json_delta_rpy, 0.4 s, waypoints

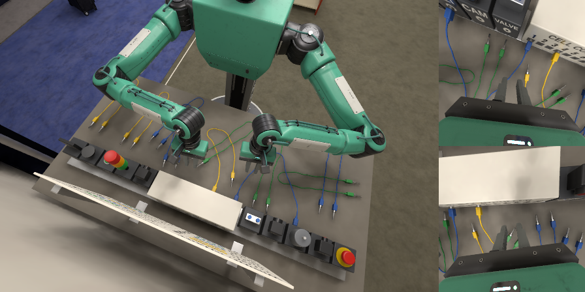R 599 16 131, 25 4 -97, 13 -99 -1, 21. L 536 228 123, 26 5 -96, 18 -98 0, 21. Base. Camera 784 187 819, -38 -13 -91, -37 93 2

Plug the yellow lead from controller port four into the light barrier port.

{"right": {"position": {"x": -17.7, "y": -53.0, "z": 5.8}, "rotation": {"roll": -0.3, "pitch": 0.5, "yaw": 3.7}}, "left": {"position": {"x": 19.3, "y": -61.0, "z": -33.8}, "rotation": {"roll": -0.1, "pitch": 0.0, "yaw": 2.9}}, "base": {"forward": 0.1, "left": 0.0, "turn_left": 0.0}}
